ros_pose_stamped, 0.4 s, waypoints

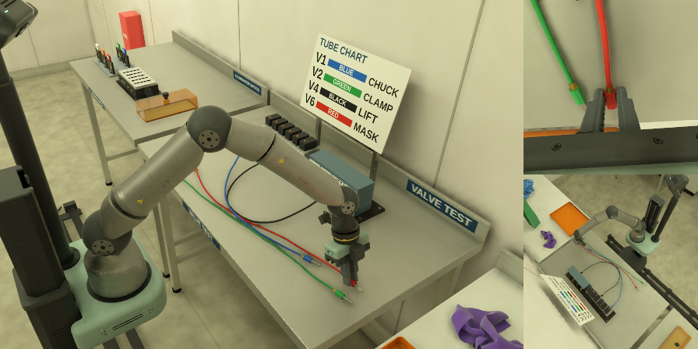R 532 -349 31, 1 -26 -97, 100 3 1, 13. Base. Camera -92 -887 907, 45 69 -57, 83 -55 0
pose: {position: {x: 0.5317, y: -0.3493, z: 0.0309}, orientation: {x: 0.690, y: 0.712, z: -0.088, w: 0.095}}
gripper: {position: 0.0134}
base: {forward: 0.0000, left: 0.0000, turn_left: 0.000}

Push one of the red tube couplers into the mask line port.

pose: {position: {x: 0.5517, y: -0.2432, z: 0.0825}, orientation: {x: 0.504, y: 0.854, z: -0.065, w: 0.113}}
gripper: {position: 0.0000}
